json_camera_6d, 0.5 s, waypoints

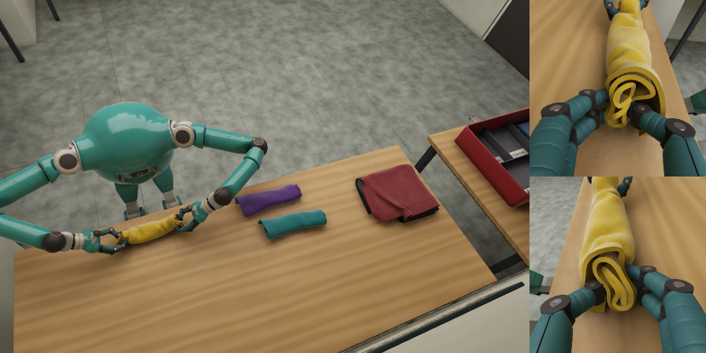R -563 253 1334, 72 11 68, 32 83 -47, 6, tips 0 -11 144, 12 13 146, -12 12 147. L -355 200 1390, -82 51 26, -36 -81 46, 4, tips 0 11 143, 12 -12 145, -12 -8 145. Base. Camera 2130, 8 -55 -83
{"right": {"position": [-0.563, 0.253, 1.334], "rotation": [0.615, -0.553, -0.562, 0.318, 0.826, -0.465], "gripper": 0.006, "thumb": [0.000, -0.011, 0.144], "index": [0.012, 0.013, 0.146], "middle": [-0.012, 0.012, 0.147]}, "left": {"position": [-0.355, 0.200, 1.390], "rotation": [-0.448, -0.276, -0.850, -0.363, -0.813, 0.456], "gripper": 0.004, "thumb": [0.000, 0.011, 0.143], "index": [0.012, -0.012, 0.145], "middle": [-0.012, -0.008, 0.145]}, "base": [0.000, 0.000, 0.000]}

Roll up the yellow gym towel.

{"right": {"position": [-0.560, 0.262, 1.331], "rotation": [0.618, -0.566, -0.546, 0.328, 0.817, -0.475], "gripper": 0.060, "thumb": [0.000, -0.043, 0.146], "index": [0.012, 0.041, 0.147], "middle": [-0.012, 0.041, 0.147]}, "left": {"position": [-0.351, 0.207, 1.387], "rotation": [-0.465, -0.281, -0.840, -0.356, -0.809, 0.468], "gripper": 0.058, "thumb": [0.000, 0.042, 0.145], "index": [0.012, -0.041, 0.146], "middle": [-0.012, -0.039, 0.146]}, "base": [0.000, 0.000, 0.000]}
